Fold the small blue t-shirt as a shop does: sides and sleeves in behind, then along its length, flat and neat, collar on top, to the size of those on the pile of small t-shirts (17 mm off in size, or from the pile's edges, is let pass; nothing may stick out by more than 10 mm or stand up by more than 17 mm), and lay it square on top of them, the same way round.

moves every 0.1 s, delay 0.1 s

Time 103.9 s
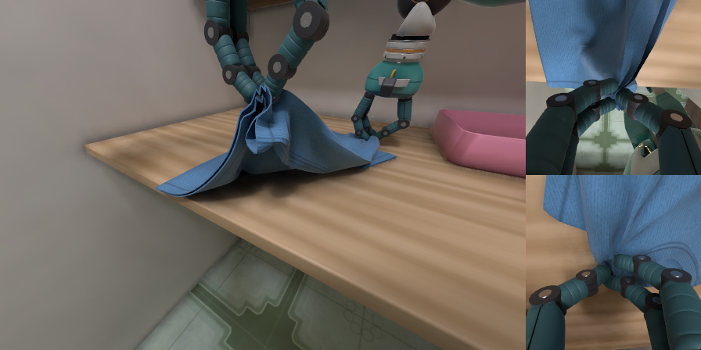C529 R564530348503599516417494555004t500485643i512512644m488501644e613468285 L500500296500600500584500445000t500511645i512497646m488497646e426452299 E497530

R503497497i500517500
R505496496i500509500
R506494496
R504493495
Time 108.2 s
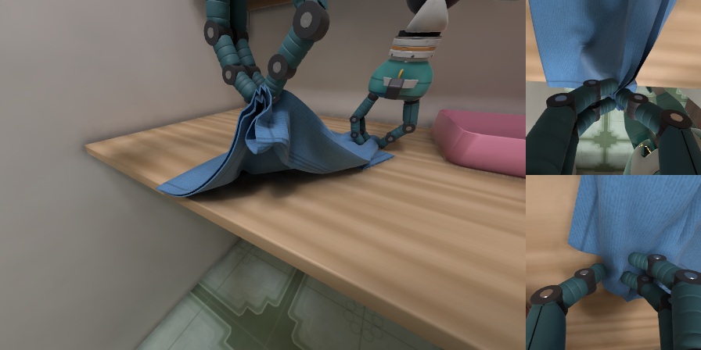C529 R561530341502599516417493555018t500485646i512524646m488514647e616468282 L500500296500600500584500445000t500511645i512497646m488497646e426452299 E497530

Rt500505500m500494500
Rt500505500m500493499
Rt500505500m500493499
Rt500505500m500493499
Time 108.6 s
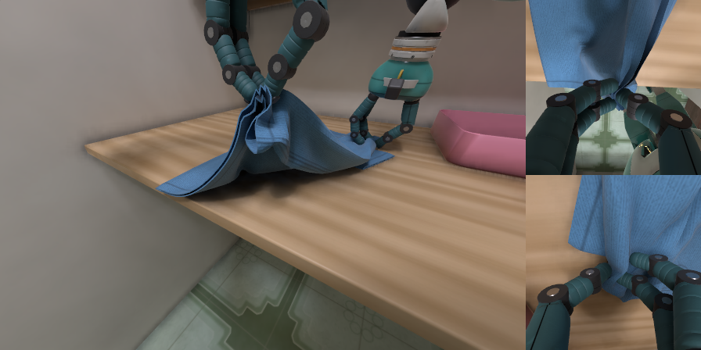C529 R562530341503599516417493555010t500490646i512525646m488509647e616468282 L500500296500600500584500445000t500511645i512497646m488497646e426452299 E497530

Rt500506500m500493499
Rt500506500m500493499
Rt500502499m500496499
Rt500506497i500497500m500492497
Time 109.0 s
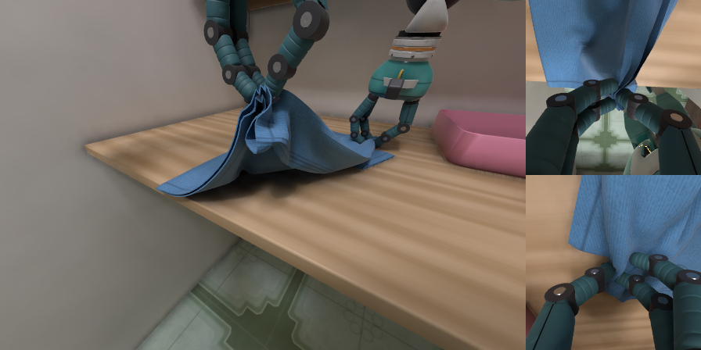C529 R562530341503599516417493555006t500494647i512525646m488508649e616468282 L500500296500600500584500445000t500511645i512497646m488497646e426452299 E497530

Rt500510495i500494499m500489495
Rt500511495i500493499m500488495
hold
hold
hold
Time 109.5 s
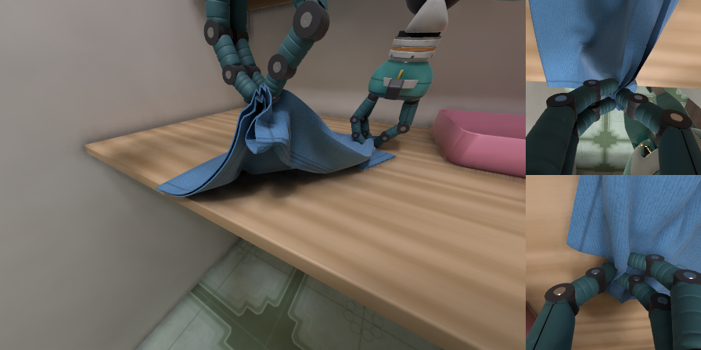C529 R561530341503599516417493555002t500495646i512520645m488507648e616468282 L500500296500600500584500445000t500511645i512497646m488497646e426452299 E497530

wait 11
R501502500
R501501501
R501499500
R501498500
R501497500
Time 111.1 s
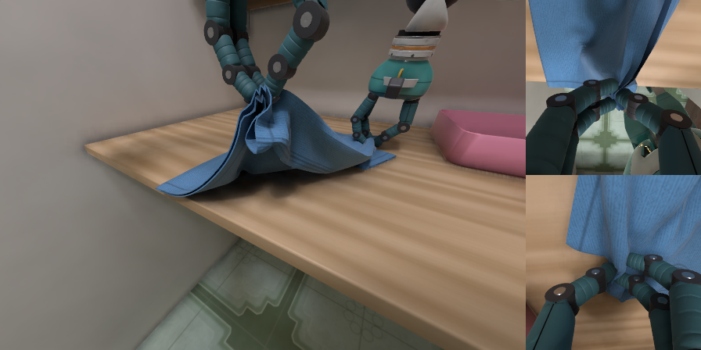C529 R562529341503599516417494555001t500495646i512519645m488507648e616468283 L500500296500600500584500445000t500511645i512497646m488497646e426452299 E497530

R500497501
R500496501t500510495
R500496501
R499497501i500499500
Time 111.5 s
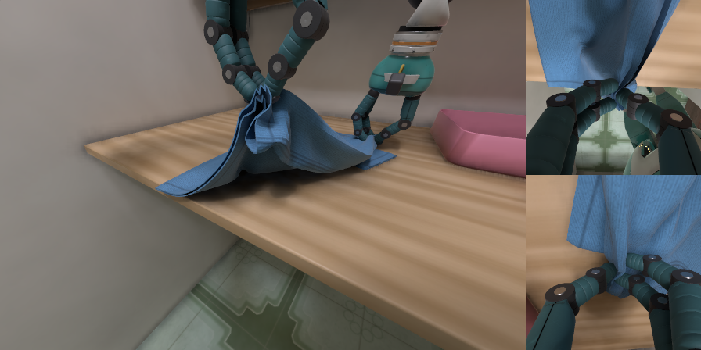C529 R562528342503599516417494555000t500495646i512518645m488507648e616468283 L500500296500600500584500445000t500511645i512497646m488497646e426452299 E497530

R499498500e499495501
R499499500
hold
hold
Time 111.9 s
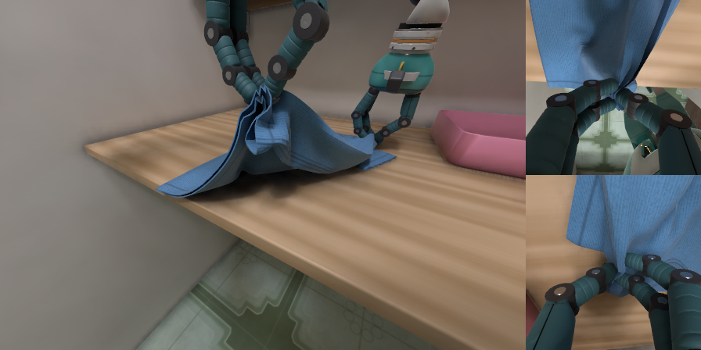C529 R561527342503599516417494555000t500496646i512518645m488507648e615466283 L500501296500600500584500445000t500511645i512497646m488497646e426452299 E497530

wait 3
R500497500501500499500
R499494501502500499500 L499500499
R497492502502500499500 L498499497
R496492503503501498500 L498499496
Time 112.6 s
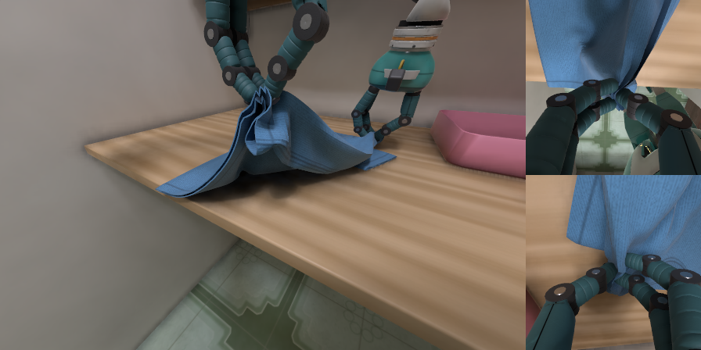C529 R561526342504598517416494555000t500496646i512518645m488507648e615466283 L500501295500600500584500445000t500511645i512497646m488497646e426452299 E497530

R495491504503501498500 L498500496
R495489503503500498500 L498500497
R494488503503500498500 L498500496
R494488504504500498500 L498500495
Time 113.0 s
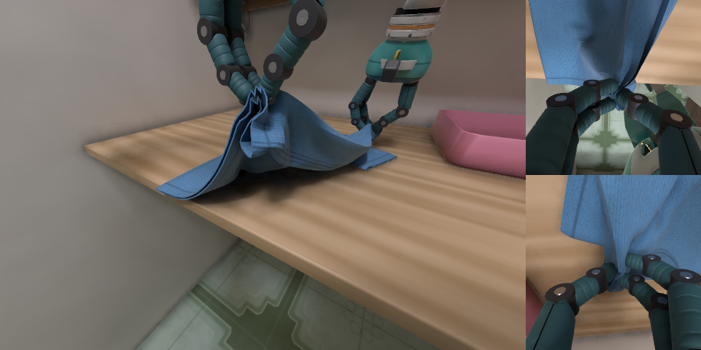C529 R559521344507597522417494555000t500496646i512518645m488507648e613464285 L499500294500600500584500445000t500511645i512497646m488497646e425452299 E497530

R494488504504500497500 L498501495
R494487504504500497500 L498501495
R493488505503500498500 L498501495
R493488505503501498500 L498500496
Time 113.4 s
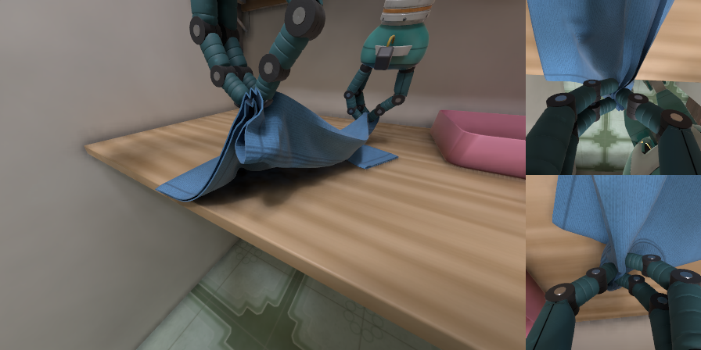C529 R557516346511595528416494555000t500496646i512518645m488507648e611463287 L498501292500600500584500445000t500511645i512497646m488497646e424452299 E497530

R493489505503501498500 L498500496
R493490505503500498500 L497499496
R494490505504500498500 L498499496
R494490504503500498500 L498499496
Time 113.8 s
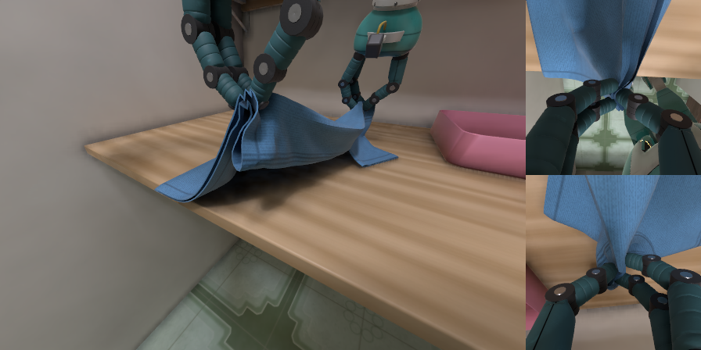C529 R554511348514594531417494555000t500496645i512518645m488507648e608462289 L497501290500600500584500445000t500511645i512497646m488497646e424452298 E497530

R494491504503500498500 L499500497
R494491505503500498500 L499500498
R495493505 L498500497
R496495504501500499500 L498500497
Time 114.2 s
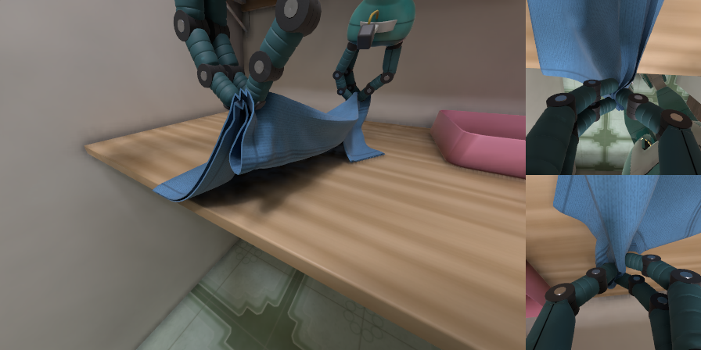C529 R551507350517592536417494555000t500496645i512518645m488507648e605460292 L497501288500600500584500445000t500511645i512497646m488497646e423452298 E497530

R498497502
hold
hold
hold
hold
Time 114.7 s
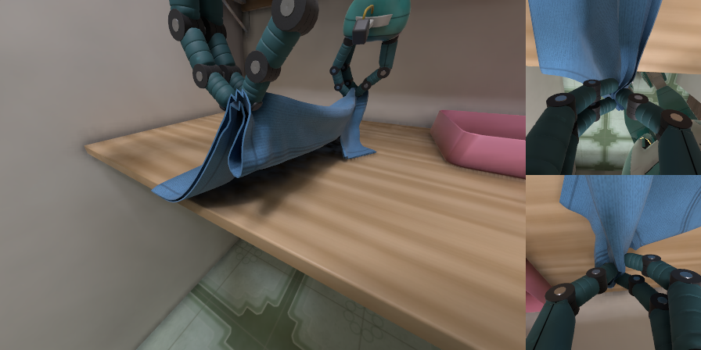C529 R550506351517591536416494555000t500496645i512518645m488507648e604460292 L496501288500600500584500445000t500511645i512497646m488497646e423452298 E497530

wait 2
R499498501501500500500 L500499500
R498496502502500499500 L499497499
R497493503502500499500 L499496499
R496492503502501499500 L498496499
R496491503502501498500 L498496499
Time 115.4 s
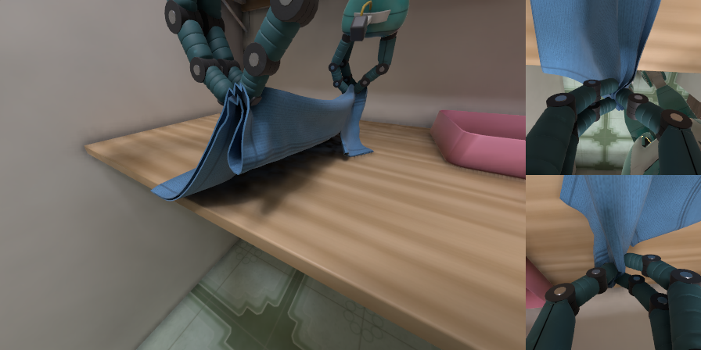C529 R549504352518590539417494555000t500496645i512518645m488507648e604459293 L496499288500600500584500445000t500511645i512497646m488497646e423452298 E497530

R495491503502500498500 L498496499
R495491504503500498500 L498496499
R495491505503500498500 L498495499
R494490506503500498500 L499494499
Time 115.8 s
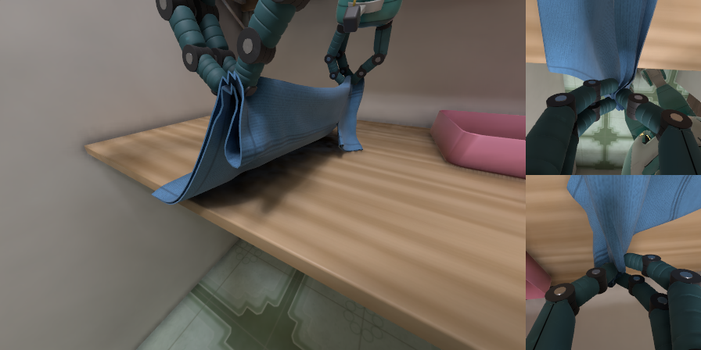C529 R547500353521588542417494555000t500496645i512518645m488507648e601458294 L495498287500600500584500445000t500511645i512497646m488497646e422451298 E497530

R494489505503500499500 L499494500
R494490504503500499500 L498495500
R495490504503500498500 L498495499
R496492504502501498500 L498495498
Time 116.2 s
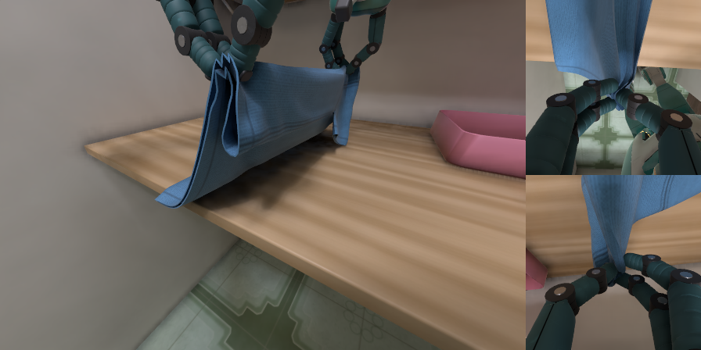C529 R545495356524586546416494555000t500496645i512518645m488507648e597456296 L494495287500600500584500445000t500511645i512497646m488497646e421449297 E497530

R497492504502501499500 L498496498
R497493504502500499500 L499497499
R497494503 L499497500
R499497501501500499500
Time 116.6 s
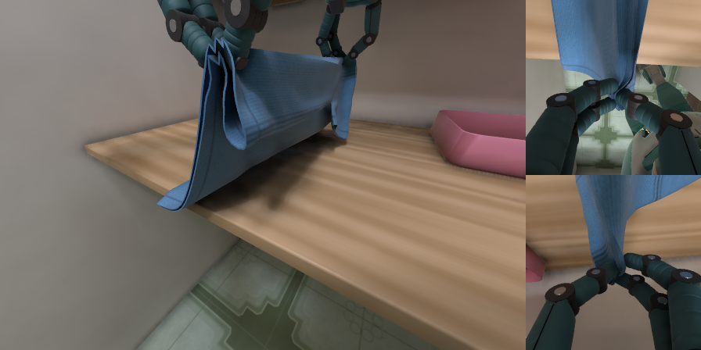C529 R543492357525584548417494555000t500496645i512518645m488507648e595455297 L494493286500600500584500445000t500511645i512497646m488497646e421448297 E497530

hold
hold
hold
hold
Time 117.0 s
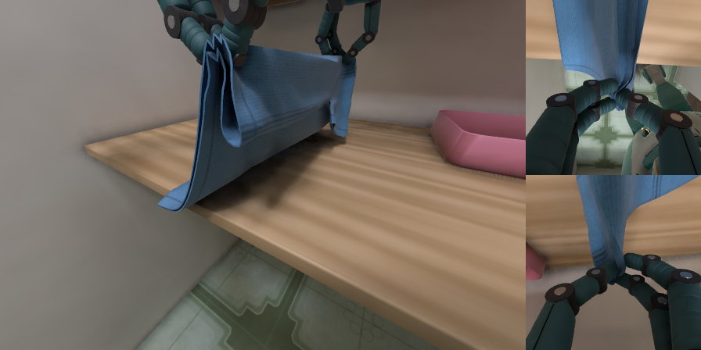C529 R543491358526584548417494555000t500496645i512518645m488507648e595454297 L494493287500600500584500445000t500511645i512497646m488497646e421448297 E497530

hold
hold
hold
hold
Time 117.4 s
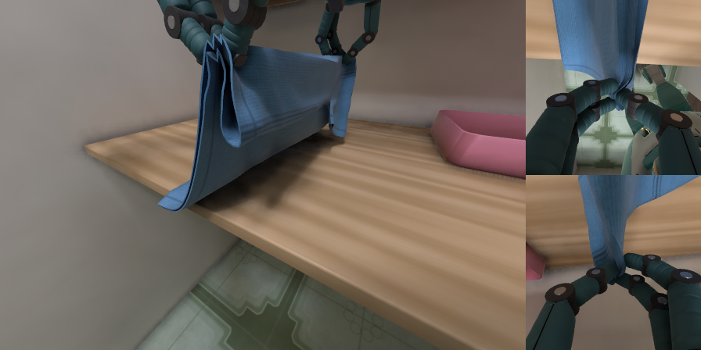C529 R543491357526584548417494555000t500496645i512518645m488507648e595454297 L494493287500600500584500445000t500511645i512497646m488497646e421448297 E497530

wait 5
R498500503 L499499501
R496501506501500499500 L497499503
R495501507502500499500 L496500505
R495501507502500499500 L497501505
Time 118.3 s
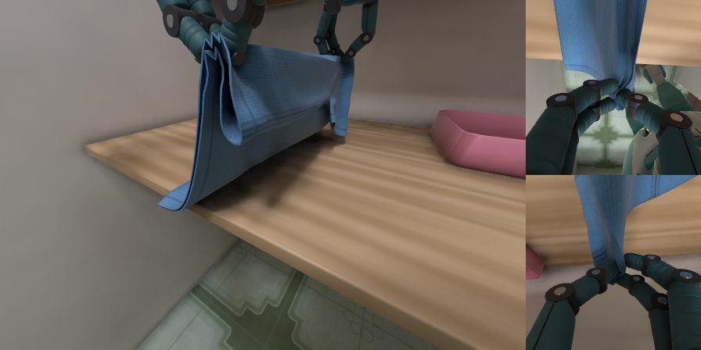C529 R543491359526583549417494555000t500496645i512518645m488507648e594454298 L493493287500600500584500445000t500511645i512497646m488497646e420448297 E497530

R496501507502500499500e495497502 L498501505
R497502506503500499500 L499501505
R499503505 L500502504
R501505504501500499500 L502503503501500501500
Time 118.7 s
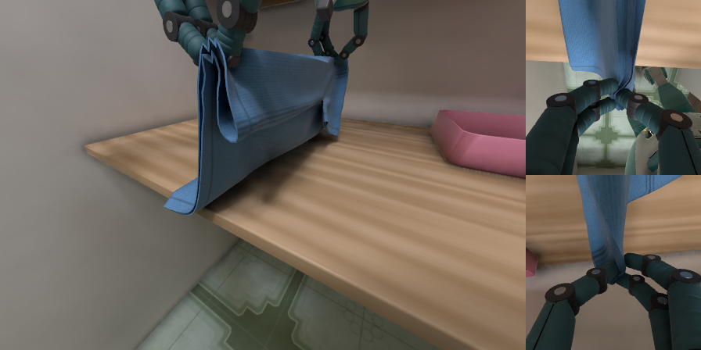C529 R541492362527581552417493555000t500496645i512518645m488507648e591454299 L492493289500600500584500445000t500511645i512497646m488497646e419449297 E497530

R504505504 L504505503
R507507502500500501500 L506506502501500502500
R510509501499500502500 L509508499501500502500
R512511500498500502500 L511510498501501502500
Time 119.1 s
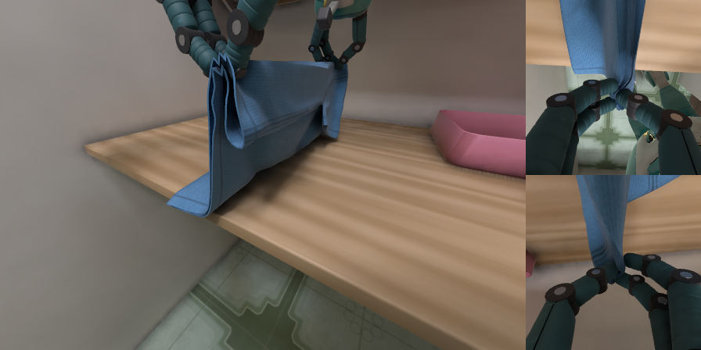C529 R543495363527581552417493555000t500496645i512518645m488507648e593456298 L494496291498600501584502445000t500511645i512497646m488497646e423450298 E497530

R512512498498500502500 L512512497501501502500
R512513498499500502500 L513512496502500502500
R512513498499500503500 L514512497502500502500
R513513498498500503500 L514513497501500502500
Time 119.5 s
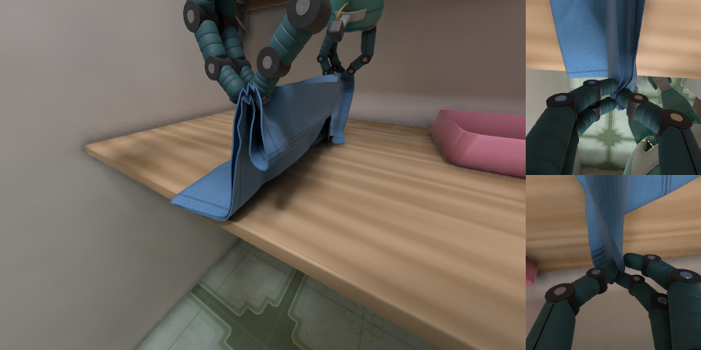C529 R548500362525583550417492555000t500496645i512518645m488507648e599458295 L500501289495600503583506445000t500511645i512497646m488497646e430451300 E497530

R512513497497499503500 L513514497502500502500
R512514496497499504500 L513514496502500503500
R513514495497500504500 L514513495502500503500
R514513495497500504500 L514513495503500503500
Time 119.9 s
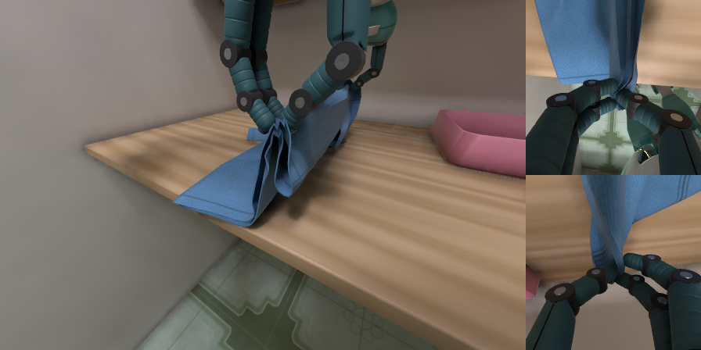C529 R552506361520586547417490555000t500496645i512518645m488507648e603460293 L505506288491599505583510445000t500511645i512497646m488497646e437453300 E497530

R514514495496499504500 L513514493503500503500
R514514495496499504500 L512513492502500503500
R510508497 L508508495501500502500
hold
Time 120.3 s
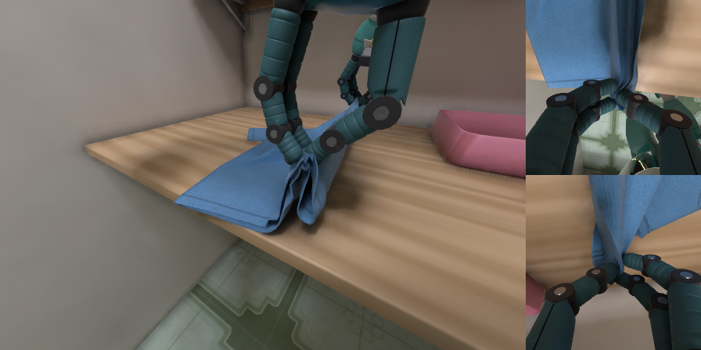C529 R559512359515589543417488555000t500496645i512518645m488507648e609462289 L510512285486599509583516446000t500511645i512497646m488496646e446455301 E497530

hold
hold
R500500500
hold
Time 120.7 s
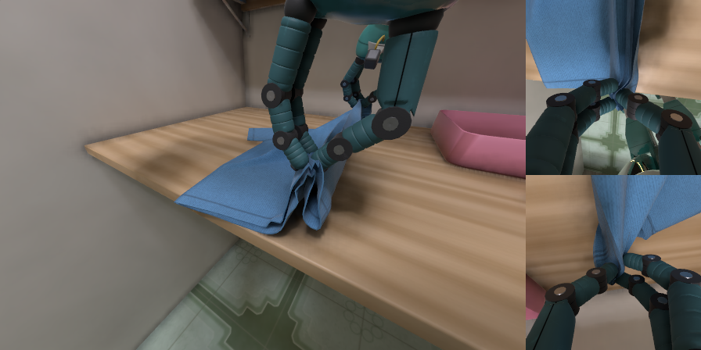C529 R559512358514589542417487555000t500496645i512518645m488507648e610462288 L511513285486599509582517446000t500511645i512497646m488496646e448455301 E497530

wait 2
R506506498498500502500 L506507497501500502500
R512511496497499503500 L512513495502500503500
R515514495497499504500 L516515494502500504500
R514514494497500504500 L515514494502500504500e526500496
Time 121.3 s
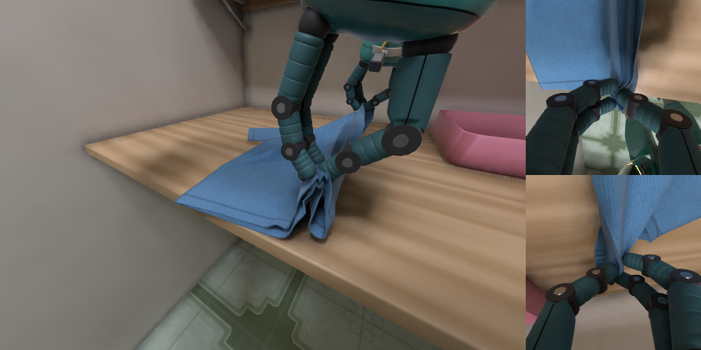C529 R562515357512591540417487554000t500496645i512518645m488507648e612463286 L514516284484598511582519446000t500511645i512497646m488496646e452456300 E497530

R513514494497500503500 L514513494503500504500e525494495
R513512495497499503500 L514513495503500504500e525490494
R513511496497499504500 L513513495503500503500e525495493
R513511495497499504500 L511512495503500503500
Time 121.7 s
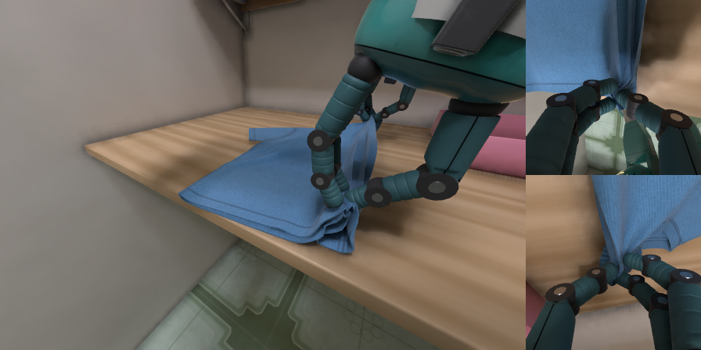C529 R567521355507593536417485554000t500496645i512518645m488507648e617464282 L520522282477596514581527447000t500511645i512497646m488496646e463454298 E497530

R511509495498499503500 L511510495502500503500
R510509494498500502500 L511509495502500503500
R509508494498500502500 L509507495502500503500
R509507495498500502500 L508506495
